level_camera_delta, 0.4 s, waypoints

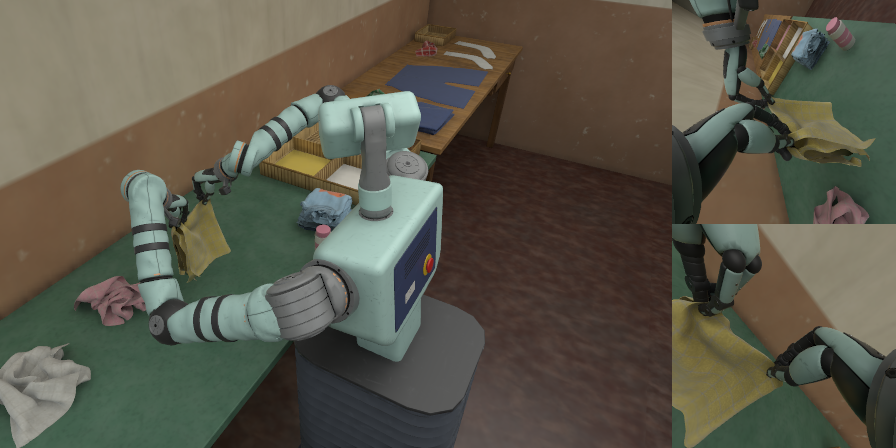R -345 740 1091, -21 97 10, -91 -23 36, 0, tips 18 33 105, 18 42 105, 4 38 104. L -388 741 974, -21 97 11, -37 3 -93, 0, tips 15 -46 103, 18 -54 105, 4 -29 100. Base. Camera 1016, 1 60 80, 100 -2 0

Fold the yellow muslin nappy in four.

R503497500499515504500t499530484i498483491m500492495 L486497505499514504500t502478486i498519493m500500500 B500501500
